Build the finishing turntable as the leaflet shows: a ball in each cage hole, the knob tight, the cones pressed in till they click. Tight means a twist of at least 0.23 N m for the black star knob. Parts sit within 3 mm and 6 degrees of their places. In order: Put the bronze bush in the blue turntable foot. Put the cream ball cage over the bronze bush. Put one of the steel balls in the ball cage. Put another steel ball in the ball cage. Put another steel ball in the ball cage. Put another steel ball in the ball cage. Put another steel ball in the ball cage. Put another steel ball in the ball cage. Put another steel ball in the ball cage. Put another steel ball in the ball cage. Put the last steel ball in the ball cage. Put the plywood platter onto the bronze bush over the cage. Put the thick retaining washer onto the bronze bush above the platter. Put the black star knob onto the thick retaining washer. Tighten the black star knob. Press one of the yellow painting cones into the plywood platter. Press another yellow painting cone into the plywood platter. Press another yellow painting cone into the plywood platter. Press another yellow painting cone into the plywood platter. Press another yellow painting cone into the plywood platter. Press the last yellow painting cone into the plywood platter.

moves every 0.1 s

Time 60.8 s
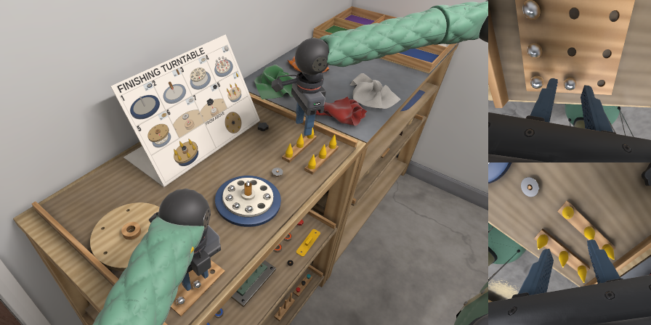C542 R542661467500600500471500596048e666592492 L475682358500600500576500565033e453624234

L502514500
L502509500
L502504500
hold
hold
L501498500500500500466
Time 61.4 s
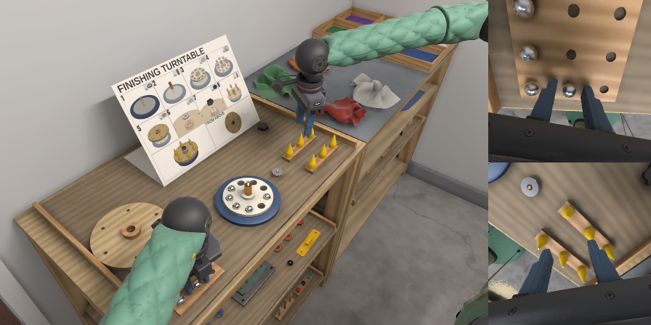C542 R542661467500600500471500596048e666592492 L475686358500600500576500565033e453625234

hold
hold
hold
L501496499
L501491499
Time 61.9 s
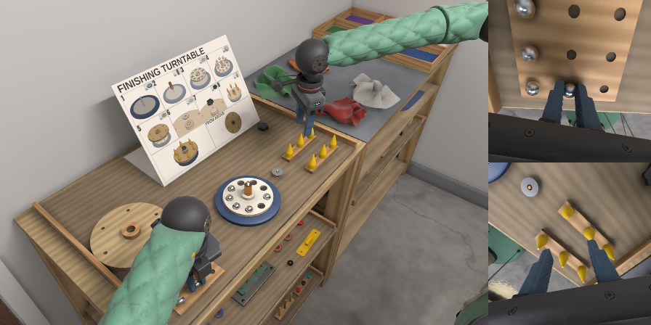C542 R542661467500600500471500596048e666592492 L475686358500600500576500565016e453625234

L505484507
L512477520
L519477532e486507545
L523483539
L525487543
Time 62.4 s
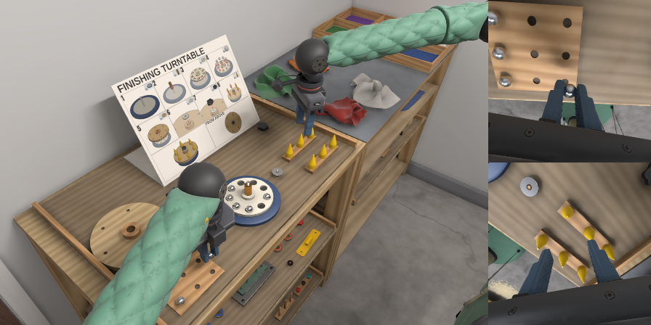C542 R542661467500600500471500596048e666592492 L483676373500600500576500565016e448627250

L525490544
L526492544
L526492543
L525492543
L525492543e501506560
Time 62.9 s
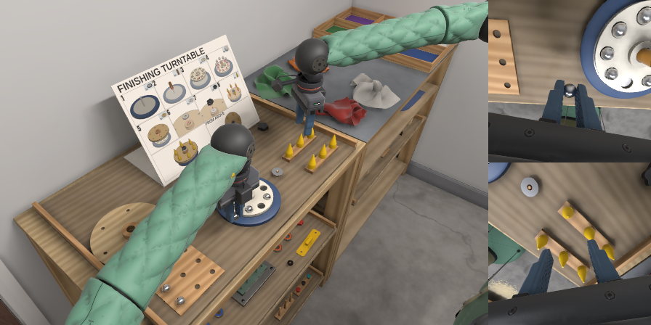C542 R542661467500600500471500596048e666592491 L496673397500600500576500565016e445633281

L525492544e503504559
L526491544e506504560
L526494544
L525496543
L524504539
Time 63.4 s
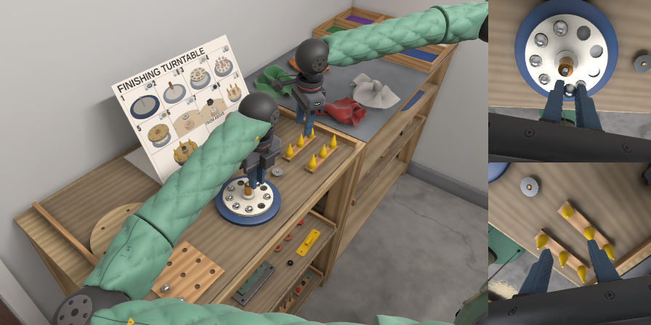C542 R542661467500600500471500596048e666591491 L509670422500600500576500565016e448635311

L518515530
L512519519
L505514508
L501506500
hold
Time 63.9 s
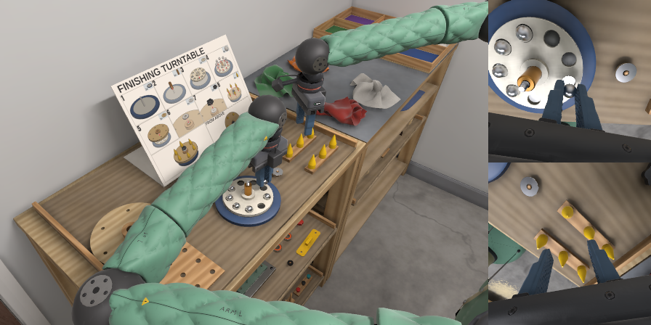C542 R543661467500600500471500596048e666591491 L513678429500600500576500565016e451639321

hold
L501499500
hold
L501502499
L500508499
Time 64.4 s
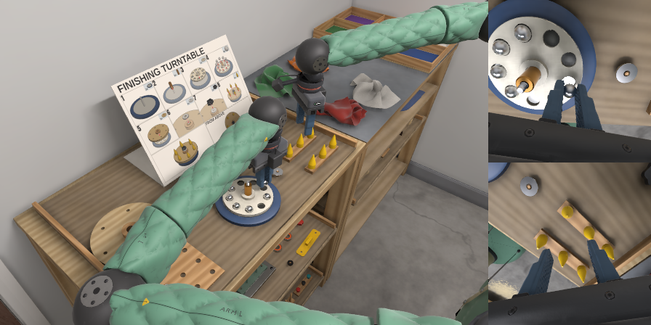C542 R543661467500600500471500596048e666591491 L513679429500600500576500565016e451639321

L500510500
L500507500
L501503499500500501515
L501501499500500501510
L501499500500500500500
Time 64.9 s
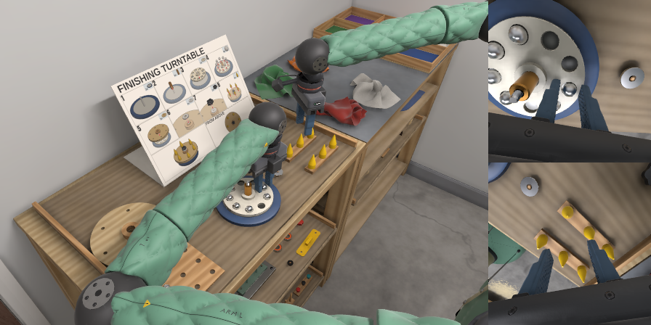C542 R543661467500600500471500596048e666591491 L513682429499600500576501565026e452641321

hold
L501494499
L501487499
L500475498
L499462497
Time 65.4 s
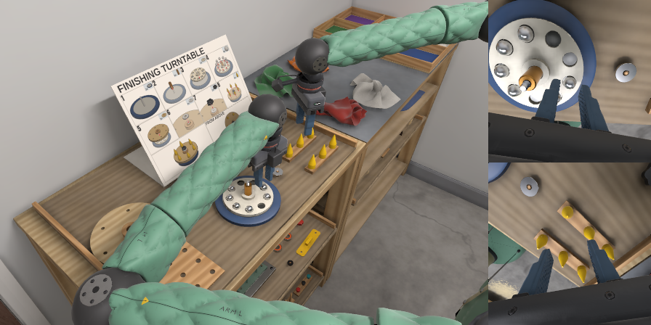C542 R542661467500600500471500596048e666591491 L513675429500600500576500565026e451639321

L493456491500500500507
L485459483e492477486
L477470475e488470471
L470484468e488476460
L466496463
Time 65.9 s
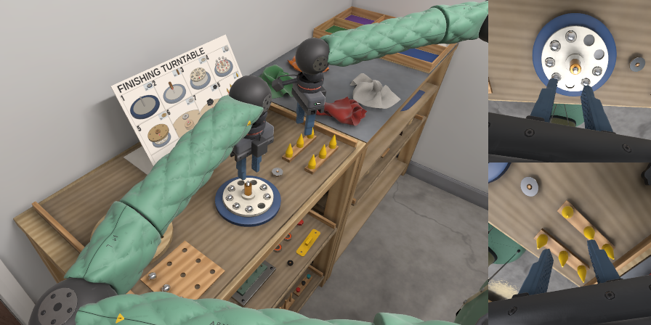C542 R543661467500600500471500596048e666591491 L501660417500600500576500565033e446624308

L465504463
L466507464
L466507465
L466507464
L467508464
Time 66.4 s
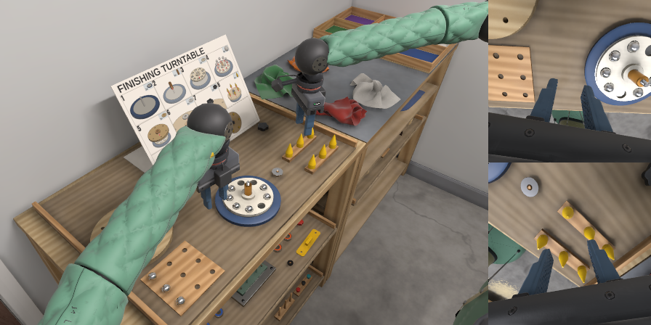C542 R542661467500600500471500596048e666591491 L482664397500600500576500565033e444625281

L467508464e503498458
L466507463e504496457
L466507463e506497460
L466508464e507499462
L466508464e508498464
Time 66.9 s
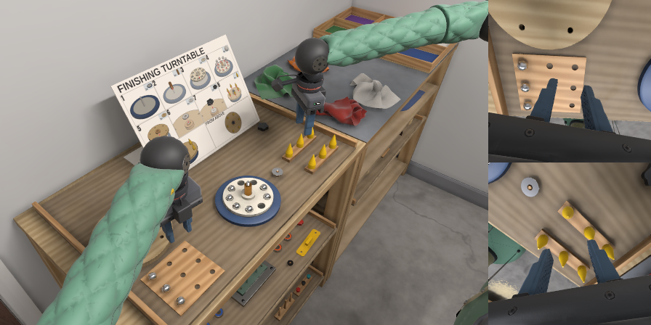C542 R542661467500600500471500596048e666591492 L463669377500600500576500565033e447622255

L467511464e509499465
L470514468e509502469
L477519474
L485520482
L494513493
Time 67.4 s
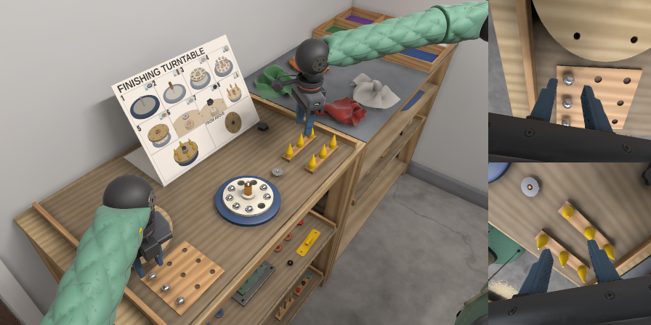C542 R542661467500600500471500596048e666591492 L450679363500600500576500565033e452622238

L500507499
hold
hold
hold
hold
L501506500
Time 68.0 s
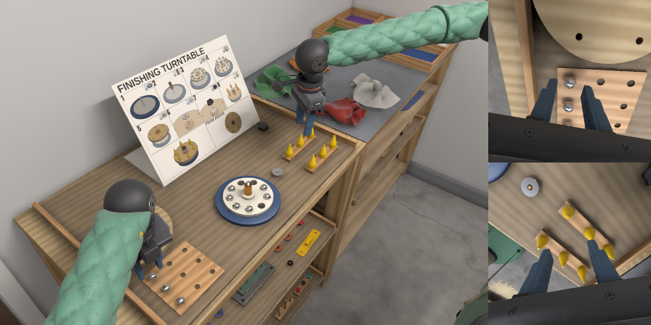C542 R542661467500600500471500596048e666591492 L450680363500600500576500565033e452622237

L502514500
L502514500
L502509500
L502503500
hold
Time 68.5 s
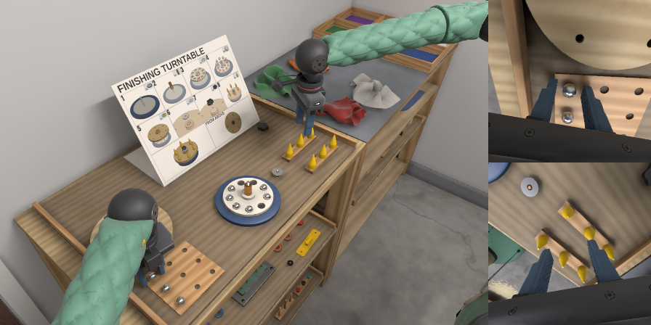C542 R542661467500600500471500596048e666591492 L450686363500600500576500565033e452624237

L501498500500500500466
hold
hold
hold
hold
L501494500
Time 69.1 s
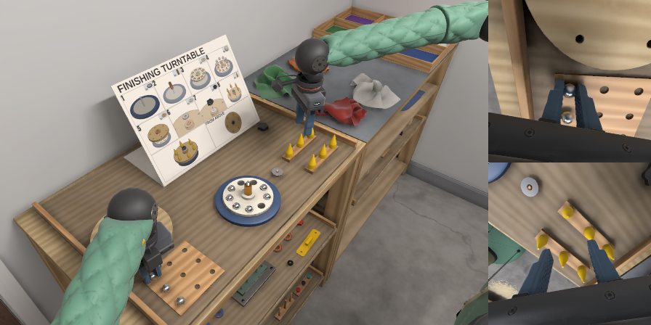C542 R542661467500600500471500596048e666591492 L450686364500600500576500565017e452624237

L503487501
L511479511500498500500
L520474522500497500500
L527476532500496500500
L530483538500496500500e488508547
